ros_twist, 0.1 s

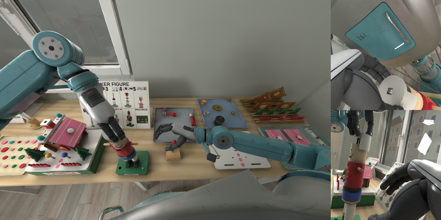R 310 -67 200, 1 76 -65, 72 44 53, 50, tips 15 14 124, 24 79 126, 7 79 125. L 328 85 331, -1 -3 -100, 86 50 -2, 51, tips 15 -13 124, 23 -80 125, 7 -79 125. Base. Head -16 48. Camera 111 -22 623, 64 -18 -74, -28 -96 0

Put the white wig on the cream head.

right_twist: {linear: {x: 0.000, y: 0.000, z: 0.000}, angular: {x: 0.00, y: 0.00, z: 0.00}}
right_gripper: {position: 0.050}
right_thumb: {thumb_x: 0.000, thumb_y: 0.000, thumb_z: 0.000}
right_index: {index_x: 0.000, index_y: 0.000, index_z: 0.000}
right_middle: {middle_x: 0.000, middle_y: 0.000, middle_z: 0.000}
left_twist: {linear: {x: 0.000, y: -0.002, z: -0.010}, angular: {x: 0.00, y: 0.00, z: 0.00}}
left_gripper: {position: 0.037}
left_thumb: {thumb_x: 0.000, thumb_y: 0.000, thumb_z: 0.000}
left_index: {index_x: 0.000, index_y: 0.000, index_z: 0.000}
left_middle: {middle_x: 0.000, middle_y: 0.000, middle_z: 0.000}
cmd_vel: {linear: {x: 0.000, y: 0.000}, angular: {z: 0.00}}
head: {pan: 0.00, tilt: 0.00}
